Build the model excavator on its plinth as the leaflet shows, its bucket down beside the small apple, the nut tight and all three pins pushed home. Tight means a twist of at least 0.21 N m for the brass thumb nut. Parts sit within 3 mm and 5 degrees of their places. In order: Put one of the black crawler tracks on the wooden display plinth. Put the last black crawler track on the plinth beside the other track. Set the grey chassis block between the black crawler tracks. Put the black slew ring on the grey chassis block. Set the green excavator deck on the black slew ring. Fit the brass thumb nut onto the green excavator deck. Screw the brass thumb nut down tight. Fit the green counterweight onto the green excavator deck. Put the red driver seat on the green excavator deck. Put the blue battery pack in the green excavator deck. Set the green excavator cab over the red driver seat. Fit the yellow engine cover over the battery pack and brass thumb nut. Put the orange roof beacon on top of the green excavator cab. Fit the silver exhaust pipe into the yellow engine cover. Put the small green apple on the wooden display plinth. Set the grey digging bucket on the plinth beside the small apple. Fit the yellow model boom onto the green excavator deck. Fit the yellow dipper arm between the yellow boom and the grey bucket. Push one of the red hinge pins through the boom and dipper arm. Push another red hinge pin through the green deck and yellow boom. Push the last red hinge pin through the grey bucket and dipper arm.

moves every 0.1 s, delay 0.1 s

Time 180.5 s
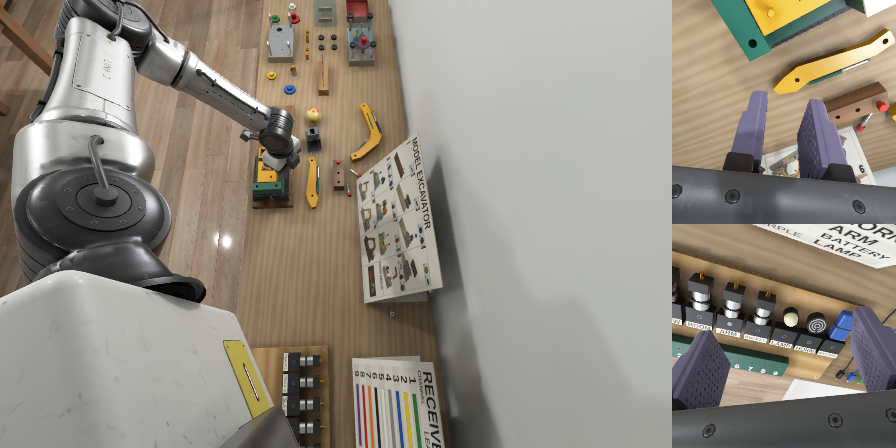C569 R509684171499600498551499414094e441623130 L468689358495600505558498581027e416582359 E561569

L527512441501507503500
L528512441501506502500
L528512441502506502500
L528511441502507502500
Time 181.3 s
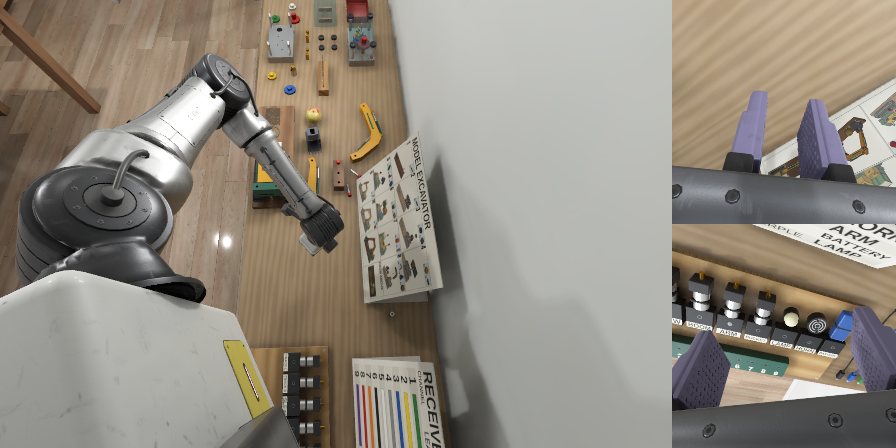C569 R509684171499600498551499414094e441622130 L492699307490599513573499568027e451611354 E561569

L528511442502507502500
L528511443502507502500
L528511445501506502500
L529510449501506502500
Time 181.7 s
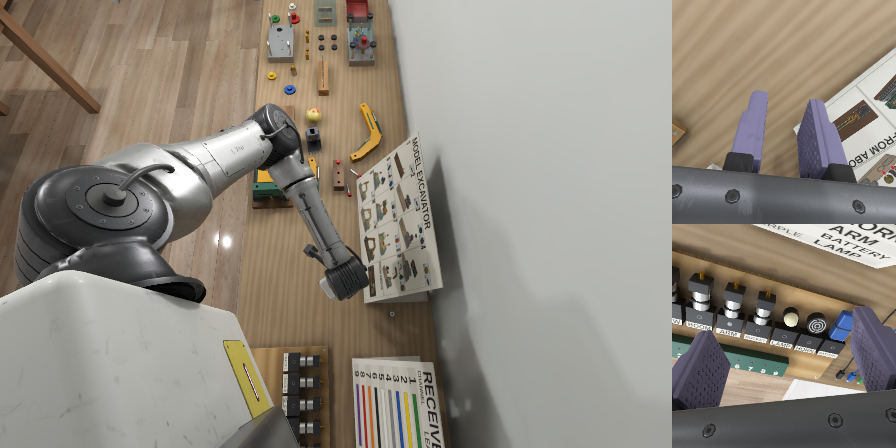C569 R509684171499600498551499414094e441622130 L505704282488598517580499560027e472626339 E561569

L530511457502506502500e541519461
L531512466502504502500e536512465
L532512478501503501500
L531514488
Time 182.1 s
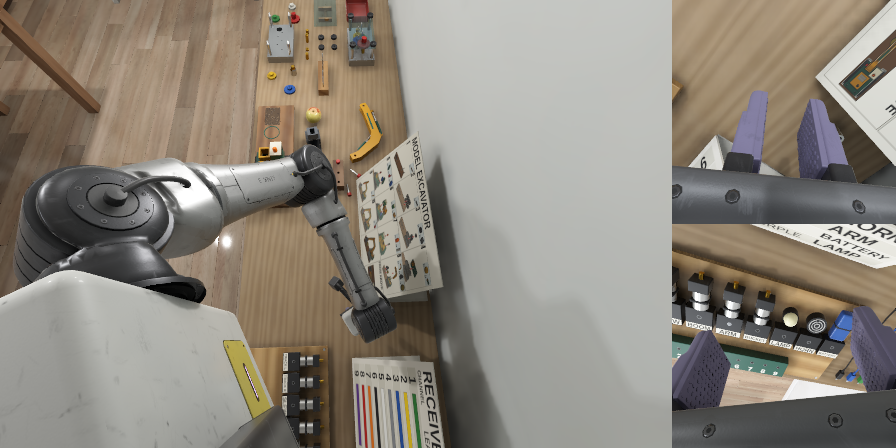C569 R509684171499600498551499414094e441622130 L520710266487597520584500554027e487633323 E561569

L531516496
L531517499
L530516501
L528515501
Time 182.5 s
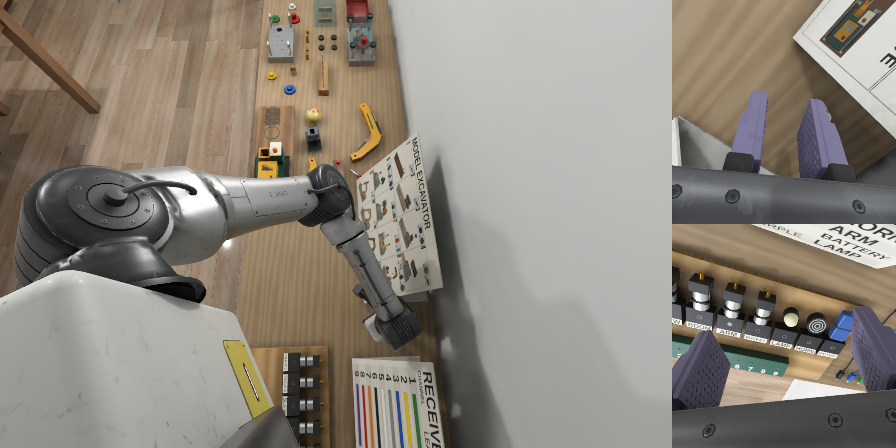C569 R509684171499600498551499414094e441623130 L532716265487597520584500554027e494634314 E561569

L526514501
L523513501
L517509501
L511506500
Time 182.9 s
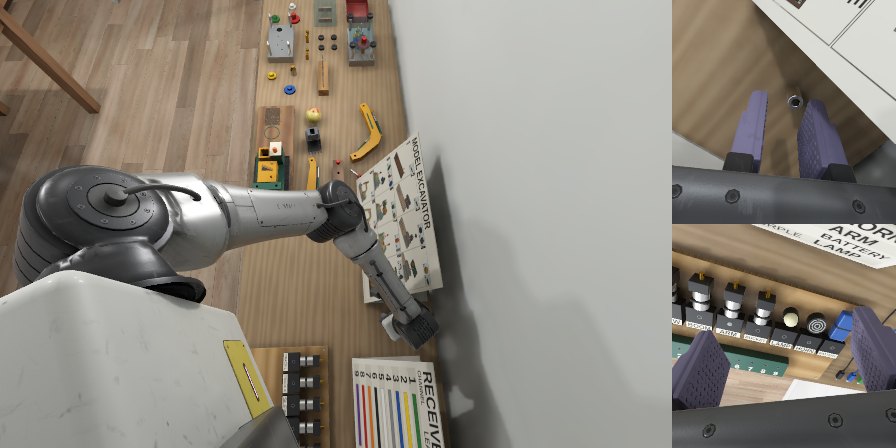C569 R509684171499600498551499414094e441623130 L542722266487597520584501554027e499635307 E561569

L506503501
L503501500
hold
hold
